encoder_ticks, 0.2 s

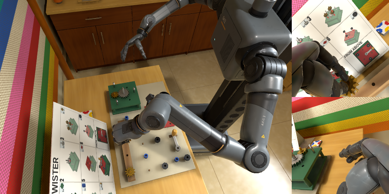R joints 20 71 -41 104 -65 23 -169, 526 -115 116, -9 80 -60, 100 9 -3, 96, tips 17 -13 122, 29 106 123, 6 107 125, -18 107 121. L joints 11 59 -4 119 45 -80 35, 563 366 169, 0 0 -100, -100 -8 0, 0, tips 15 -36 123, 24 -53 124, 6 -44 64, -14 -42 57. Torso joints 629. Base. Camera 508 615 827, -4 -55 -84, -100 4 2
2280,2852,1576,3232,1313,2313,131,96,17,-13,122,29,106,123,6,107,125,-18,107,121,2174,2724,2005,3403,2560,1137,2442,0,15,-36,123,24,-53,124,6,-44,64,-14,-42,57,629,0,0,2048

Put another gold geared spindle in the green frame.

2279,2852,1576,3232,1314,2313,130,96,17,-13,122,29,106,124,6,107,125,-18,107,121,2216,2705,1947,3439,2523,1099,2504,1,19,-48,119,23,-40,119,6,-44,64,-13,-42,57,629,0,0,2048
